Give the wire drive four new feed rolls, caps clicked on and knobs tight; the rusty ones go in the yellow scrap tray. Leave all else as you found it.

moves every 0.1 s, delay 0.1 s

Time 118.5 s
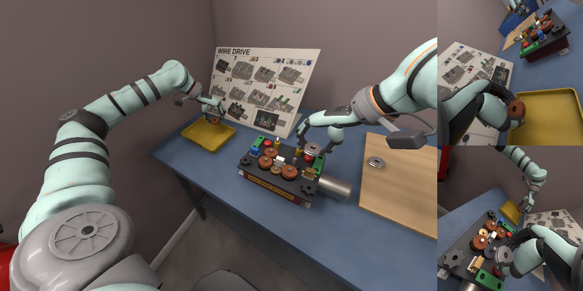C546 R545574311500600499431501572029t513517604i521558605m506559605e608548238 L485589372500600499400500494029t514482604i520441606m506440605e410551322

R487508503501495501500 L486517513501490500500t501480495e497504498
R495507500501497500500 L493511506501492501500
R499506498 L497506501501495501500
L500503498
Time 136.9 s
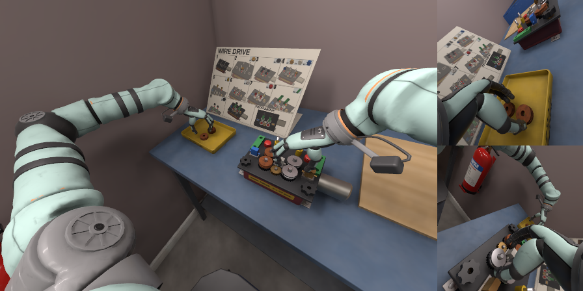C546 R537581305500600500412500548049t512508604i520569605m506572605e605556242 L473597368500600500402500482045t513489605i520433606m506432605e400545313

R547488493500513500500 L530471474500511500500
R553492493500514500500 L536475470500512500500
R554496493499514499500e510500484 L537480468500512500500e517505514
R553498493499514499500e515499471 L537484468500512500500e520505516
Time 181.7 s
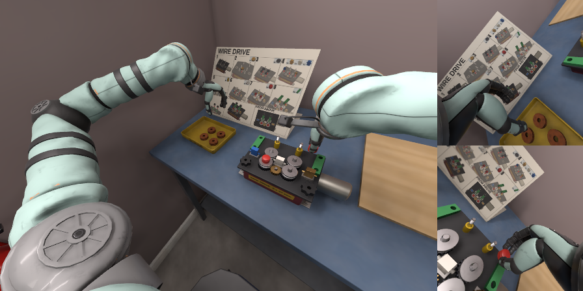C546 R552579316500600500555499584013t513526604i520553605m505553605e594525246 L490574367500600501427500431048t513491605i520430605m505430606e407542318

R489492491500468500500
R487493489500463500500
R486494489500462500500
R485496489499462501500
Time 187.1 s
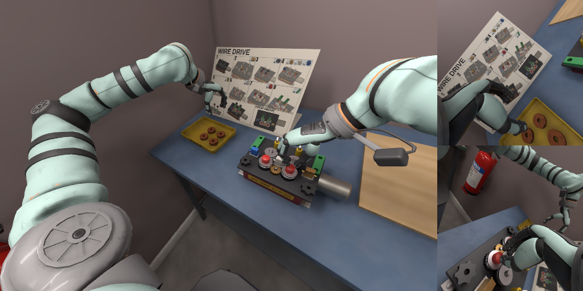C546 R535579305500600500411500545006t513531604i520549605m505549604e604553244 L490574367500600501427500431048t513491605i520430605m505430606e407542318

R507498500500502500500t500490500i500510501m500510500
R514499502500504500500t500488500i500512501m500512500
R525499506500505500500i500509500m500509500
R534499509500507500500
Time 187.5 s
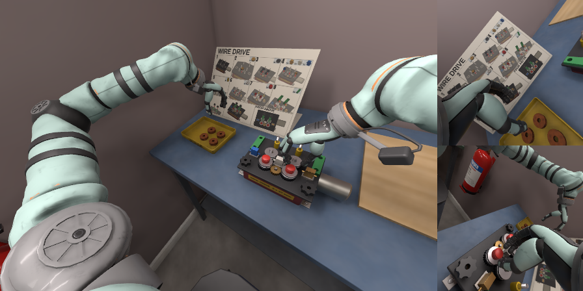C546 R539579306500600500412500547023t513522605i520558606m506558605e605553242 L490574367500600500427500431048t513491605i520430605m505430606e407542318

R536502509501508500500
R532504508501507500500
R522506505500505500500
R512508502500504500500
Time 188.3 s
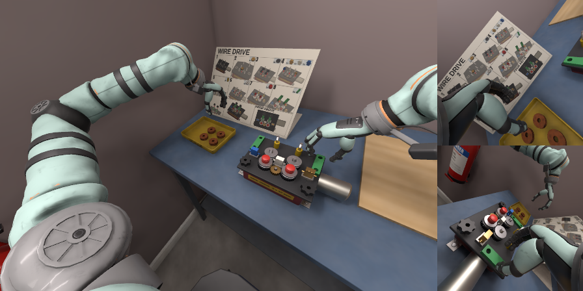C546 R556583311500600500419500559033t513517605i520562606m506562605e610556236 L490574367500600500427500431048t513491605i520430605m505430606e407542318

hold
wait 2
R500503498500501500500
R500508498
R500511498
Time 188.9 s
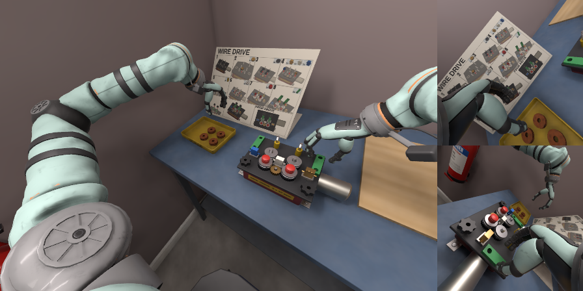C546 R556585311500600500420500560033t513517605i520562606m506562605e610556236 L490574367500600501427500431048t513491605i520430605m505430606e407542318

R500513498
R500511499
R500507499
hold
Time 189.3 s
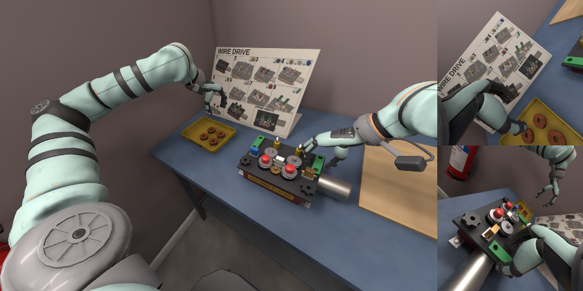C546 R556590311500600500420500560033t513517605i520562606m506562605e610560236 L490574367500600500427500431048t513491605i520430605m505430606e407542318

hold
hold
Rt500508500i500494500m500495500
hold
Ri500494500m500495500
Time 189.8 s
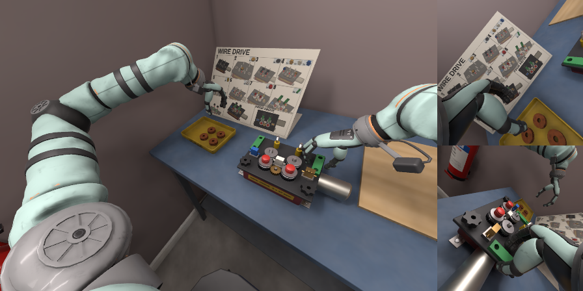C546 R556591311500600500420500560027t513520605i520560606m506560605e610560236 L490574367500600501427500431048t513491605i520430605m505430606e407542318

R500499498t500506500i500494500m500494500
Rt500506500i500494500m500494500
Rt500501500i500498500m500494500
R501496499t500505498i500497499m500498499
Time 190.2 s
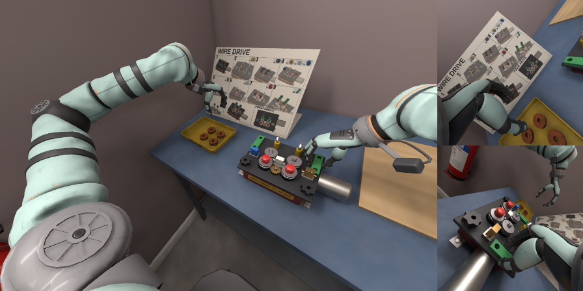C546 R556591311500600500420500560017t513525606i520554606m506555606e610560236 L490574367500600501427500431048t513491605i520430605m505430606e407542318

R501492499t501511496i499495498m500497498
R500485498t502517494i499493498m499495497
R499479498t502517495i499492498m499493497
R496475500
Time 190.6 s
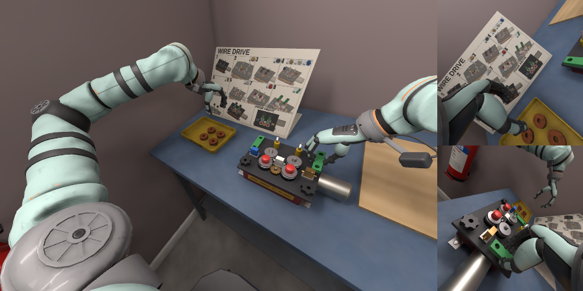C546 R556587311500600500420500560015t513526604i520554606m505554605e610558236 L490574367500600500427500431048t513491605i520430605m505430606e407542318

R491473504500500499500i499491497
R484475508
R477481511
R477490511
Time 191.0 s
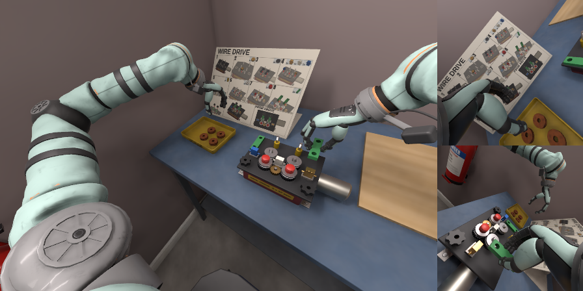C546 R551576314501600500420501560015t513526605i521554606m505554605e607551240 L490574367500600501427500431048t513491605i520430605m505430606e407542318

R482499508
R490503503
R497505500 L501498498
R500504498501500500500
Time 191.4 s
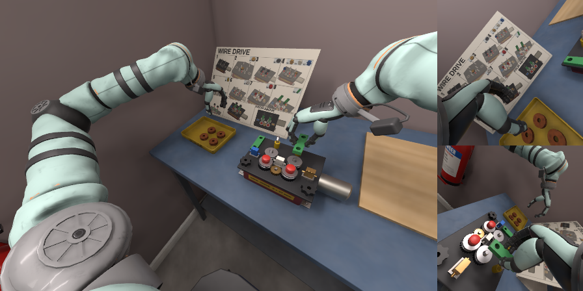C546 R544576318501600499420501560015t513526605i521554605m505554605e602550246 L490574367500600500427500431048t513491605i520430605m505430606e407542318

R500501498
hold
hold
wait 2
R501499498500501501500
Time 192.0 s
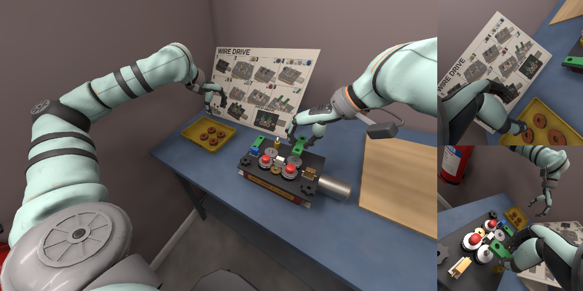C546 R544578318501600500420500560015t513526605i521554605m505554605e602551246 L490574367500600500427500431048t513491605i520430605m505430606e407542318

R502501497
R502503497500501500500
R501504498
R500504499
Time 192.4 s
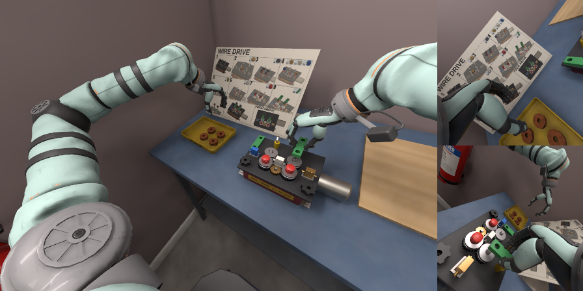C546 R545579317500600500421500561015t513526605i521554605m505554605e602552245 L490574367500600500427500431048t513491605i520430605m505430606e407542318

R500504499
hold
hold
hold
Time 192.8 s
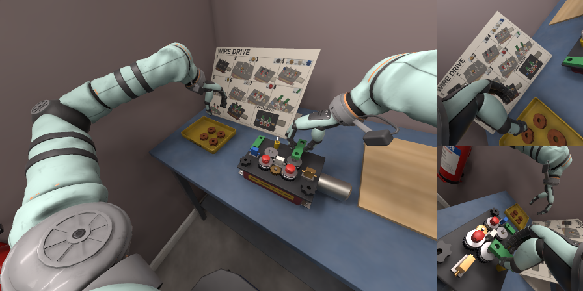C546 R545581317500600500421500561015t513526605i521554605m505554605e603553245 L490574367500600500427500431048t513491605i520430605m505430606e407542318

R500501498
R500505498
R500507498
R500507499
R500505499
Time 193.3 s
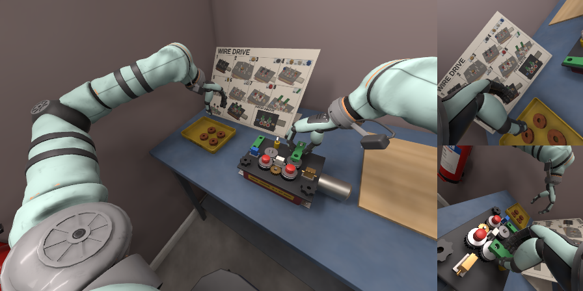C546 R545583317500600500421500561015t513526605i521554605m505554605e603554245 L490574367500600500427500431048t513491605i520430605m505430606e407542318

R500504498
hold
hold
hold
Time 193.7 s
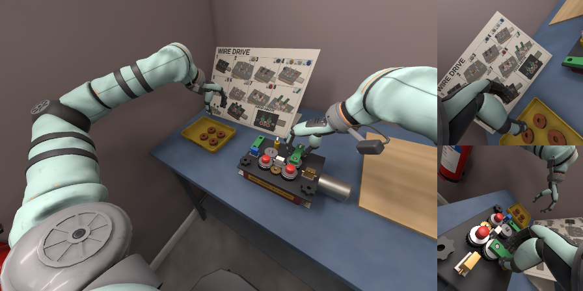C546 R545586317500600500421500561015t513526605i521553605m505554605e603556245 L490574367500600500427500431048t513491605i520430605m505430606e407542318

Rt501512496i498493498m500494498
Rt500505499i499497499m500498499
Rt500499500i500501500m500501500
Rt500499500
Rt500499500i501502500m500502500
Rt500498500i500502500m500503500
Rt500494500i500505500m500505500
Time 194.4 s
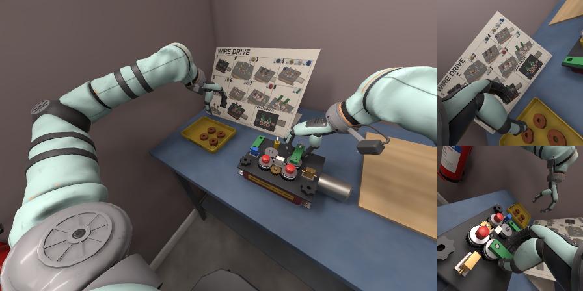C546 R545586317500600500421500561019t512524605i521555606m505556605e603556245 L490574367500600500427500431048t513491605i520430605m505430606e407542318

Rt500491500i500507500m500507500
Rt500493500i500506500m500505500
Rm500502500
Rt500499500
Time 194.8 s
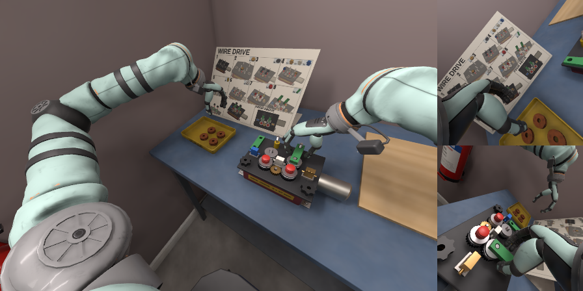C546 R545586317500600500421500561032t512517605i521562606m505562605e603556245 L490574367500600500427500431048t513491605i520430605m505430606e407542318

hold
hold
R500495499
R500490499
R500485498
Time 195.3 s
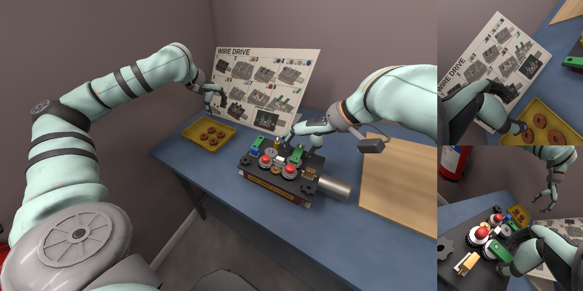C546 R545585317500600500421500561034t512516605i521563606m505562605e603556245 L490574367500600500427500431048t513491605i520430605m505430606e407542318

R500481499
R494482504
R486486510
R477492518
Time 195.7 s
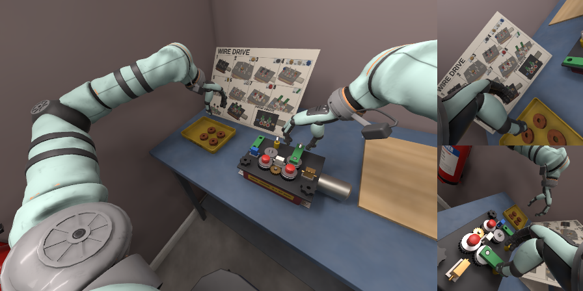C545 R543578319500600500421500561034t512516605i521563606m505562605e601551246 L490574367500600501427500431048t513491605i520430605m505430606e407542318

R470497523501499500500
R468503525
R469506524
R474508520501499500500
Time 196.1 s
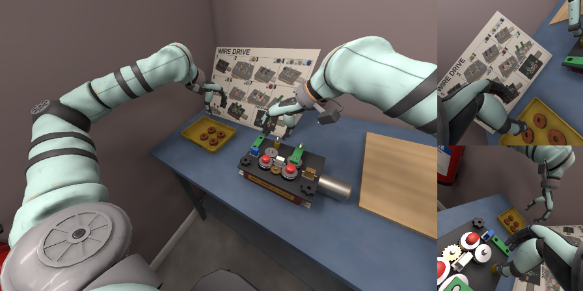C546 R530578330500600499420500560034t512516605i521563606m505562605e589550256 L490574367500600500427500431048t513491605i520430605m505430606e407542318

R480510515
R487509509
R494507504
R498504500
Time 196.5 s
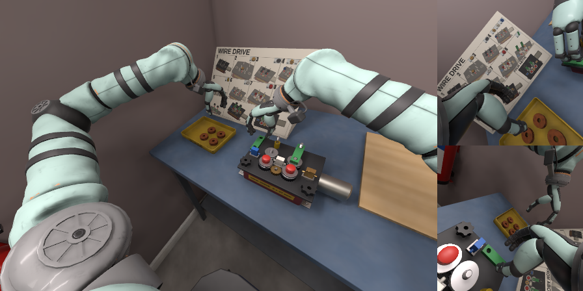C546 R522582336500600500419500559034t512516605i521563606m505562605e578551262 L490574366500600500427500431048t513491605i520430605m505430606e407542318

hold
R500500498
hold
hold
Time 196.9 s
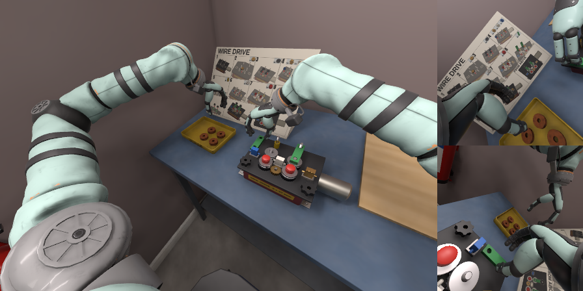C546 R522584337500600500420500559034t512516605i521563606m505562605e578552262 L490574366500600501427500431048t513491605i520430605m505430606e407542318

hold
hold
R500503499
R499507500
R500511499
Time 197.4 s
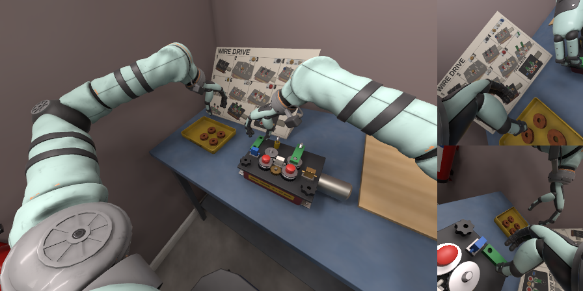C546 R522585337500600500420500559034t512516605i521563606m505562605e578553262 L490574366500600501427500431048t513491605i520430605m505430606e407542318

R500512498
R500510498
R500507498
hold
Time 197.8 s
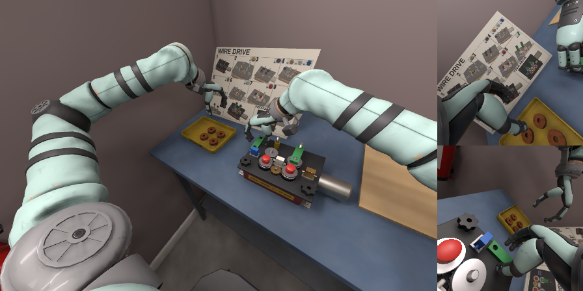C546 R521590337500600500420500559034t512516605i521563606m505562605e578556262 L490574366500600500427500431048t513491605i520430605m505430606e407542318

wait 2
Rt500507500i499494500m500495500
R501499499
Rt500507500i500494500m500495500
Rt500506500i500494500m500494500
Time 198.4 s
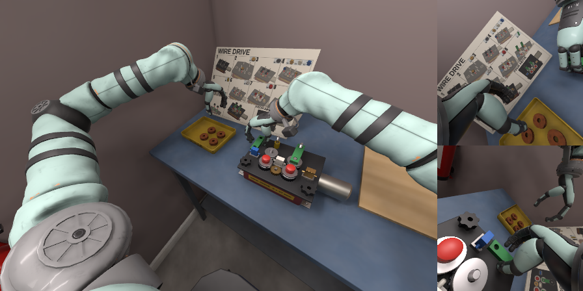C546 R522591337500600500420500559026t512520605i520559606m505559606e578557262 L490574366500600501427500431048t513491605i520430605m505430606e407542318

R500498498t500505500i500494500m500495500
Rt500506500i500494500m500494500
Rt501504499i500498499m500498499
Rt501510497i499496498m500497498
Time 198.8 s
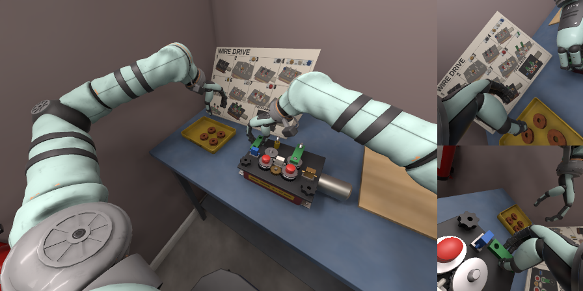C546 R522591337500600500420500559017t512524605i520554606m505554606e578557262 L490574366500600500427500431048t513491605i520430605m505430606e407542318

Rt502516495i499494498m500494497
Rt502517494i499492498m500493497
R500496498i499491498m499492497
R500491498m499492497
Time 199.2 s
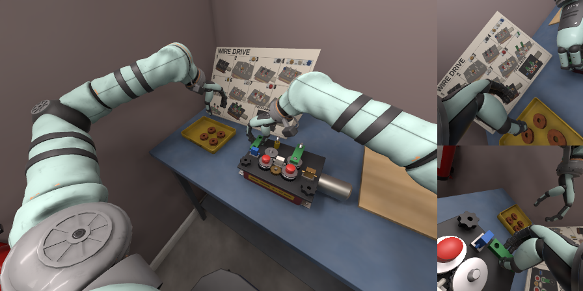C546 R522591337500600500420500559015t513526605i520554606m506554605e578557262 L490574366500600500427500431048t513491605i520430605m505430606e407542318

R500485498t501515495i498491497
R500479498
R504475496
R509472491
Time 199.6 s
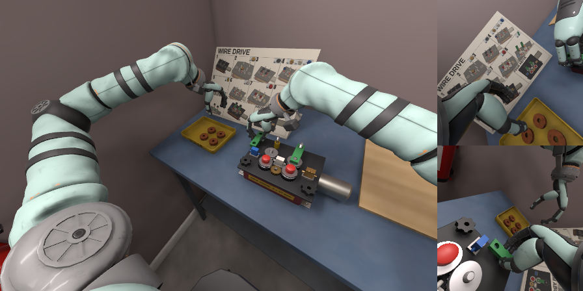C546 R521585337500600500420500559015t513526605i520553606m505554605e577554262 L490574366500600500427500431048t513491605i520430605m505430606e407542318

R515475484
R520481479
R520489480499499501500
R515499484
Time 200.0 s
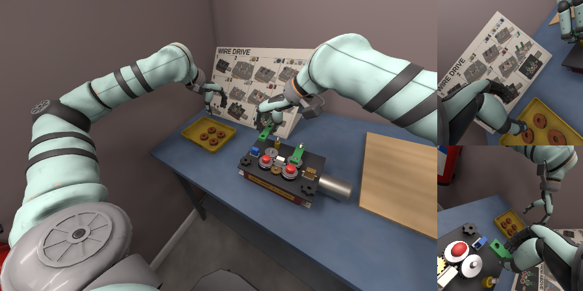C546 R528576331500600501420500560015t512526605i520553606m505554605e585549259 L490574366500600500427500431048t513491605i520430605m505430606e407542318

R509505490
R504505496
R501504498
hold
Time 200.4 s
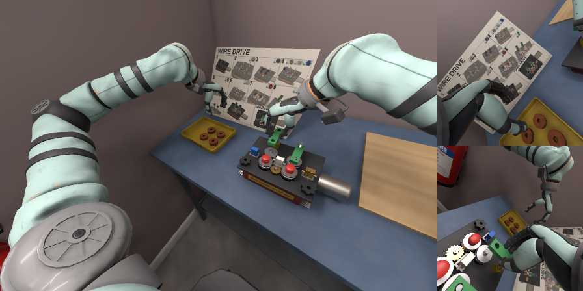C546 R532577327499600500419500559015t512526605i520553606m505554605e590551256 L490574367500600500427500431048t513491605i520430605m505430606e407542318

hold
hold
hold
hold
R500499498501501499500
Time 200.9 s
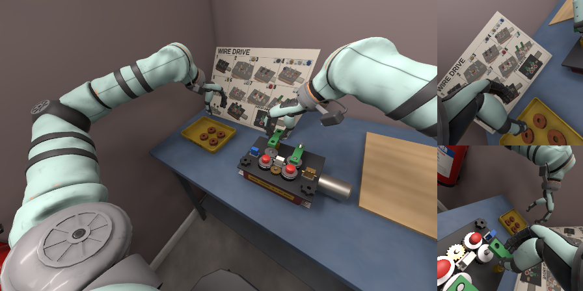C546 R532578327499600499419500559015t512526605i520553606m505554605e590551256 L490574367500600501427500431048t513491605i520430605m505430606e407542318

R500501498
R501503498500501500500
R501505498
R500505499
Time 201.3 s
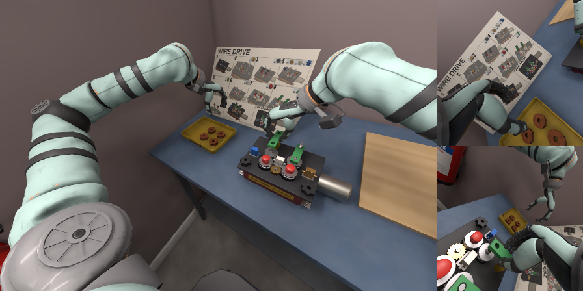C546 R532579327500600500420500560015t512526605i520553606m505554605e590552255 L490574367500600501427500431048t513491605i520430605m505430606e407542318

R500503499
R500501498
hold
hold
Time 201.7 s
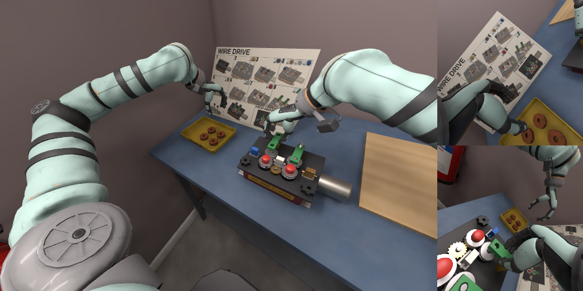C546 R532581327500600500420500560015t512526605i520553606m505554605e591553255 L490574366500600500427500431048t513491605i520430605m505430606e407542318

hold
R500501499
R500504499e500501500
R501507498
R501507498
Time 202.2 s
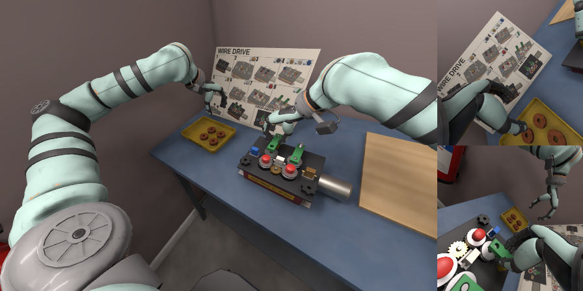C546 R532582327500600500420500560015t512526605i520553606m505554605e591553255 L490574366500600500427500431048t513491605i520430605m505430606e407542318

R500506498
R500504498
hold
hold
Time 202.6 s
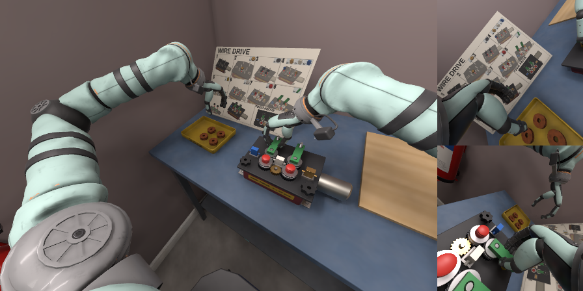C546 R532585327500600500420500560015t512526605i520553606m505554605e591555255 L490574366500600501427500431048t513491605i520430605m505430606e407542318

Rt500512497i500493498m500494498
Rt500504499i500498499m500498499
Rt500499500i500501500m500501500
Rt500499500
Rt500499500i499502500m500502500
Rt500498500i500503500m500503500
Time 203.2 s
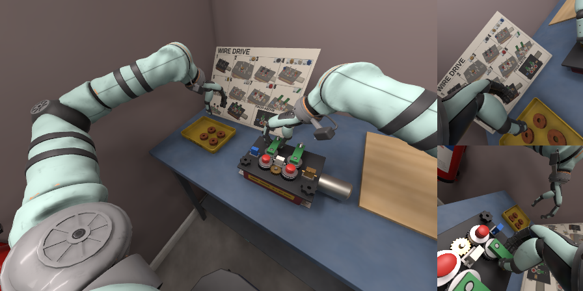C546 R532585327500600500420500560018t512524605i520555606m505555605e591555255 L490574366500600500427500431048t513491605i520430605m505430606e407542318

Rt500494500i500506500m500506500
Rt500489500i500510500m500510500
Rt500489500i500510500m500510500
hold
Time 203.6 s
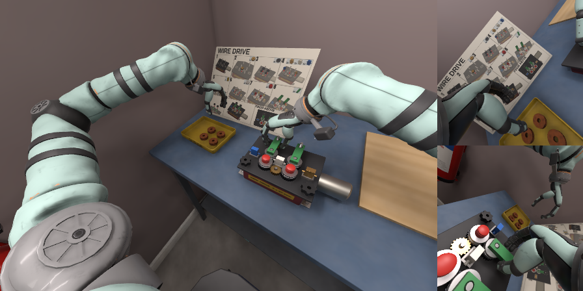C546 R532585327500600500420500560033t512517605i520563606m505563605e591555255 L490574366500600500427500431048t513491605i520430605m505430606e407542318

hold
hold
hold
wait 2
R500494499
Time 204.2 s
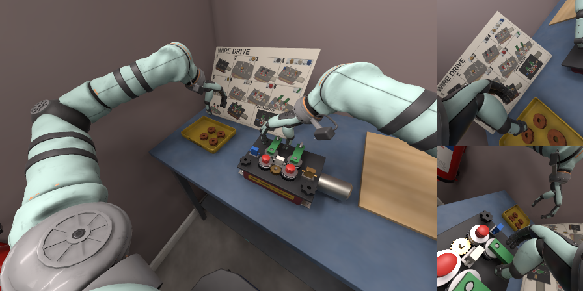C546 R532585327500600500420500560044t512511605i520567606m505568605e591555255 L490574366500600500427500431048t513491605i520430605m505430606e407542318

R500490498
R500484498
R498481498
R490482494
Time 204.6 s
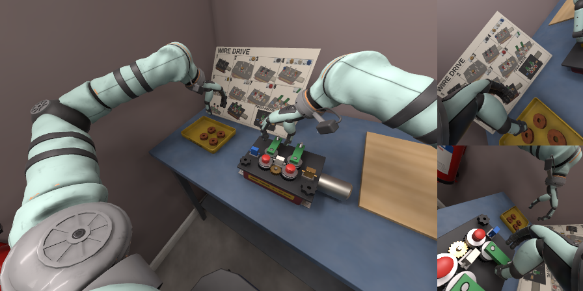C546 R532581327500600500420500560044t512511605i520567606m505568605e591553255 L490574366500600500427500431048t513491605i520430605m505430606e407542318

R481486490
R470493486
R463498483
R464503483
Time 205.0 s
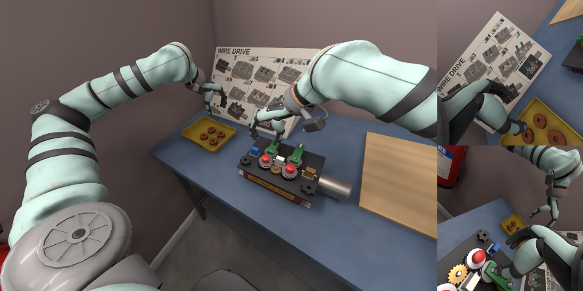C546 R521577323500600500420500560044t512511605i520567606m505568605e588548256 L490574366500600500427500431048t513491605i520430605m505430606e407542318

R470506486
R479509490500499500500
R488509493
R495508496
